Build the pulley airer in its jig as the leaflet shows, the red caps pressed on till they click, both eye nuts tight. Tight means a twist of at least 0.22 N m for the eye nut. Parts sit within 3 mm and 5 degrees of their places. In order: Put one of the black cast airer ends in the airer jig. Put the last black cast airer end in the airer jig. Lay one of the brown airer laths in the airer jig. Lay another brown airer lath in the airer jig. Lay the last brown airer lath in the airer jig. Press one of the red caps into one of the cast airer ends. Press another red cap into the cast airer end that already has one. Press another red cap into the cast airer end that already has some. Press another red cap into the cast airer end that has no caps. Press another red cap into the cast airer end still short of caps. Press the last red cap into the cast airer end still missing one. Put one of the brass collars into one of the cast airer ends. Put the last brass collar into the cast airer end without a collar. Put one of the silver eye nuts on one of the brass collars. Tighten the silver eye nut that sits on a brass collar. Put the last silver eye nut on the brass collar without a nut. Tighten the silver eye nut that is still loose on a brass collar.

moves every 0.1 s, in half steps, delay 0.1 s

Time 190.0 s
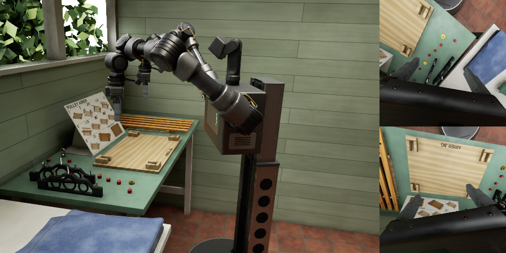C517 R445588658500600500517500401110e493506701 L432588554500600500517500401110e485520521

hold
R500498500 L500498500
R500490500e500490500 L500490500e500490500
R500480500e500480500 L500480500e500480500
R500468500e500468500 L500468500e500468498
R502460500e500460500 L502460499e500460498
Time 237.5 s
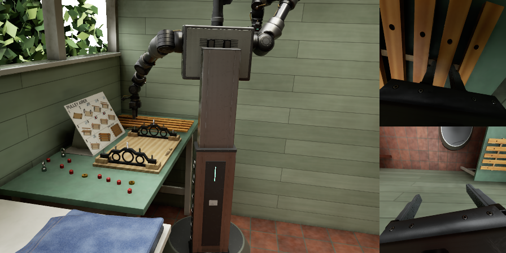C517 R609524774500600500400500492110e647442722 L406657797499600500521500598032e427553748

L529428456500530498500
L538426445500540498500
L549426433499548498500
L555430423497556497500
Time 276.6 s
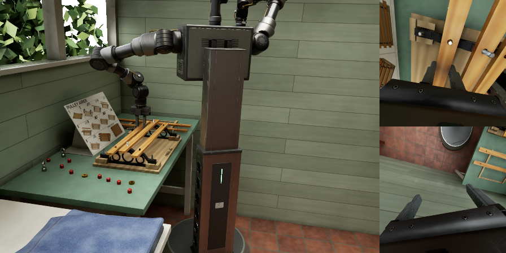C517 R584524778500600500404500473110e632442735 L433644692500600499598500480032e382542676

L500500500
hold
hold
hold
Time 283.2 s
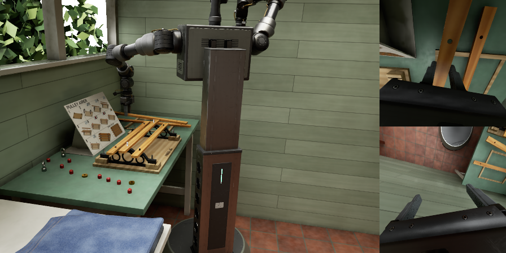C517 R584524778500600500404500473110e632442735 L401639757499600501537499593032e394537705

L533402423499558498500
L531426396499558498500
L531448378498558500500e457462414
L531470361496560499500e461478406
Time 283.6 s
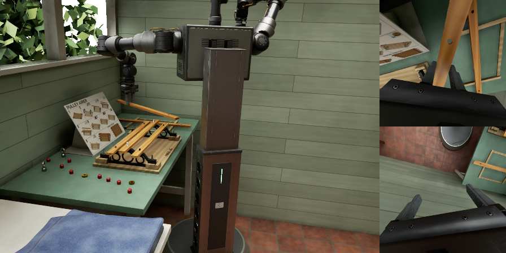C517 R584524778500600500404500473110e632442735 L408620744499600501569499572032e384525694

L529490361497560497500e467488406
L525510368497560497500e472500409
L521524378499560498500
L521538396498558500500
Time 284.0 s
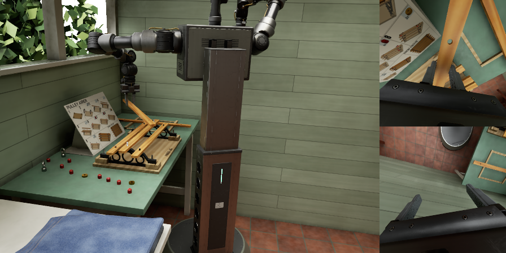C517 R584524778500600500404500473110e632442735 L413616718500600501592500539032e378522676

L519548410498556500500
L520568425498558500500
L517582438498554500500
L512588460498540500500
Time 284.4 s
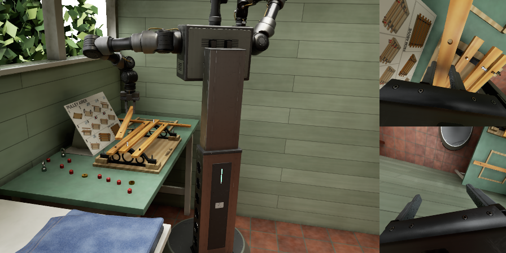C517 R584524778500600500404500473110e632442735 L416626700500600501600500501032e376527665

L507582477498522500500
L504558491
L501530496500502500500
L500512500
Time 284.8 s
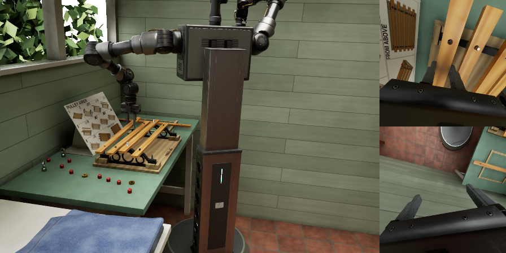C517 R584524778500600500404500473110e632442735 L418641695500600500598500481032e377535665

L500506500
L502504499
hold
L500502500502500499500
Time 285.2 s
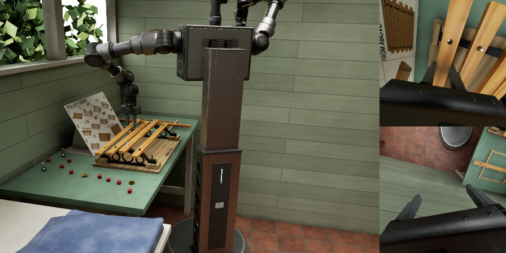C517 R584524778500600500404500473110e632442735 L418643694500600500598500481032e378536666

hold
L500500500
hold
hold
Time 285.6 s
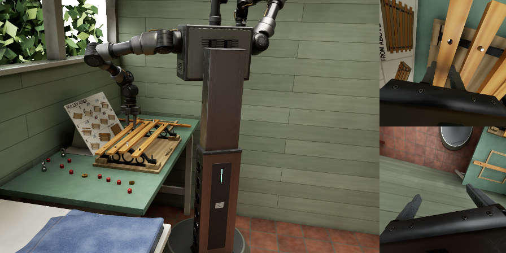C517 R584524778500600500404500473110e632442735 L418643694500600500598500481032e378536665

L500502500
L498506501502502500500
L495510503
L495512503
L498512500
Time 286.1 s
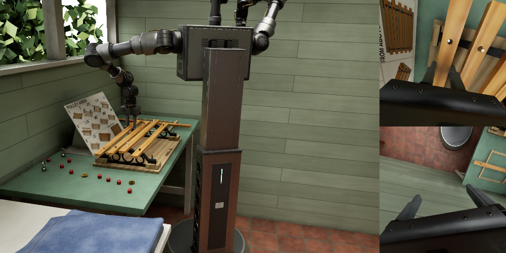C517 R584524778500600500404500473110e632442735 L418644695500600501598500481032e378536665

L500512500
L502508500498500501500e503502515
L500506500e503500515
hold
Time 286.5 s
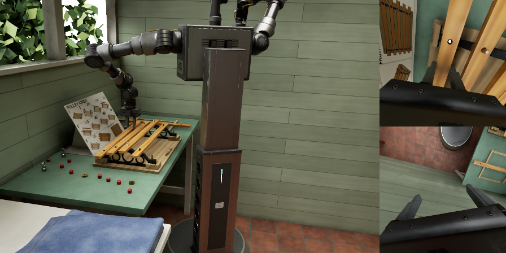C517 R584524778500600500404500473110e632442735 L418647695500600501598500481032e378537665

L498504501498502500500
L498504501498504500500
L498504501
L498506501
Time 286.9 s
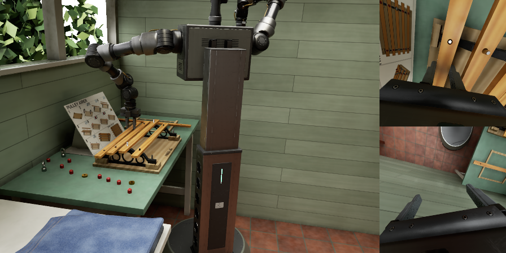C517 R584524778500600500404500473110e632442735 L418647695501600500598499481032e378537667

L498508501
L498510501
L498512501
L498512501
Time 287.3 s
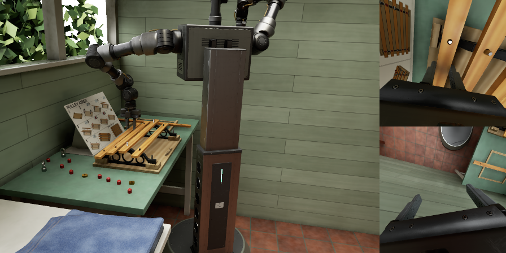C517 R584524778500600500404500473110e632442735 L418649695501600500598499480032e379538667

L498514500501500502500
L500512500
L500510500502500500500
L500500500500500500500
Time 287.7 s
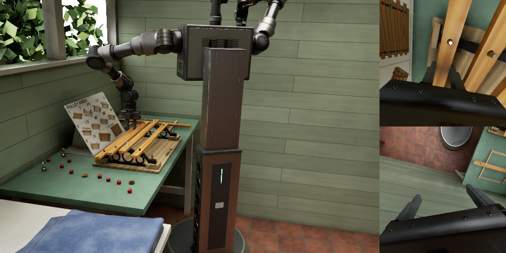C517 R585524778500600500404500473110e632442735 L418651695500600500598500480032e379540668

hold
hold
hold
hold
hold
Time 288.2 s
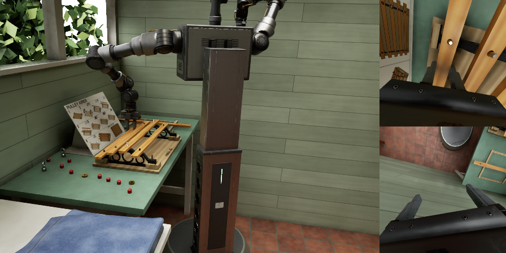C517 R584524778500600500404500473110e632442735 L418651695500600500598500480032e379540668

L500502502504500499500
L500504502509500498515
L500504502509500498500
hold
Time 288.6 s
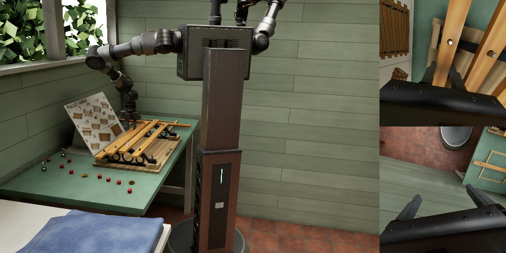C517 R584524778500600500404500473110e632442735 L418651695500600503598500480041e379539667

hold
L500500500
hold
L500500500
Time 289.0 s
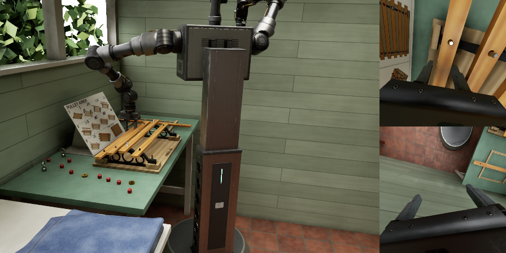C517 R584524778500600500404500473110e632442735 L417652695501600504598500480047e379540665

hold
hold
L500480500
L499460504500498500500
L496446516500482500500
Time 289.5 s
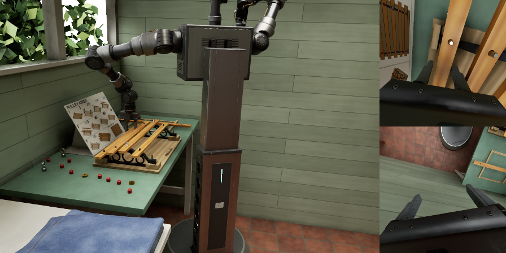C517 R584524778500600500404500473110e632442735 L417651695501600504598500480047e379539665

L493444529498464500500
L489438555496444499500
L484436576496434499503
L484444576498440501500
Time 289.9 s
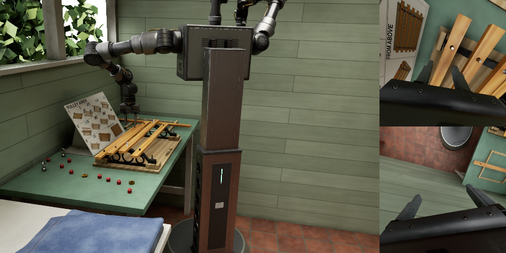C517 R584524778500600500404500473110e632442735 L416640700501600503600499501047e377534666

L486460560498456501500
L492478535500476500497
L495492513500490500500
L500498500
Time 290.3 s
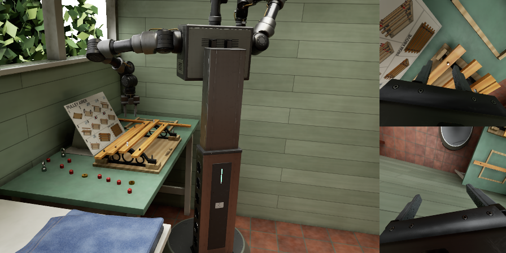C517 R584524778500600500404500473110e632442735 L414631713500600502595500532050e378531672

hold
hold
hold
hold
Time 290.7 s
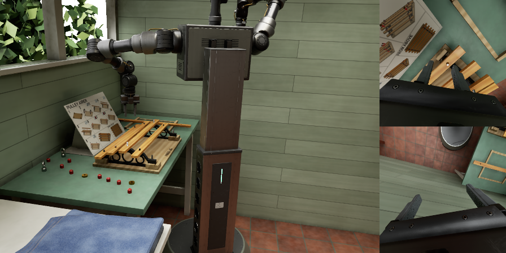C517 R584524778500600500404500473110e632442735 L414631712500600502595500532046e378530673

hold
hold
B501500499
B506500489
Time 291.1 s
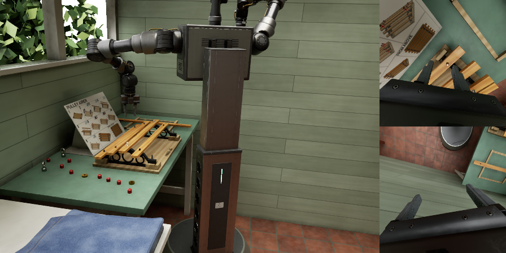C517 R584524778500600500404500473110e632442735 L414631713499600502595500532046e378530673

B513500473
R503502505 B519499460
L502502509 B519499462
B513500477
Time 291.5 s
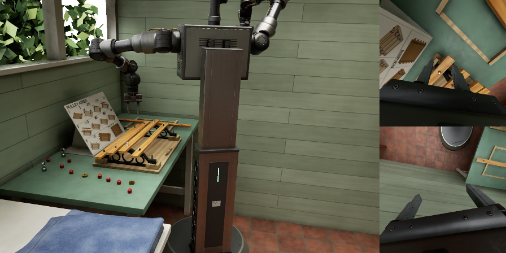C517 R593524779500600500402500481110e636442733 L417631727500600502597500524046e379530687

hold
R495494486 L496498489
hold
hold
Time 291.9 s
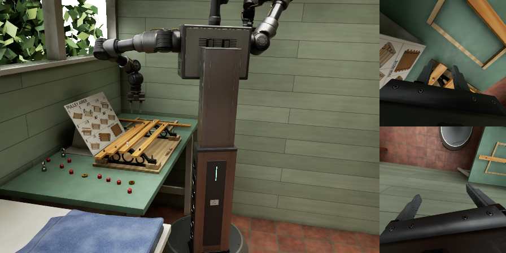C517 R596524780500600500401500483110e638442732 L419631733500600502598500522046e379531697

hold
L504500507
hold
hold
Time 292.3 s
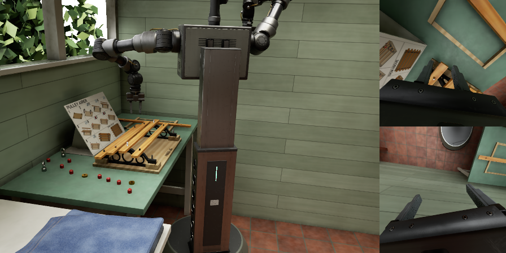C517 R595525781500600500401500483110e638442732 L419631733500600502598500522046e379531697

hold
hold
hold
L494504534500482500500
